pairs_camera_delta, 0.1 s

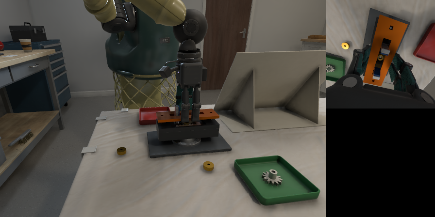R 71 9 585, 1 93 37, -14 -37 92, 57. Base. Camera 334, -1 -93 -37

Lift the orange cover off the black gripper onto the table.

position x=+0 y=-12 z=-5 rotation rx=+0.0 ry=+0.0 rz=+0.0 grip=-12 | base forward=+0 left=+0 turn_left=+0.0
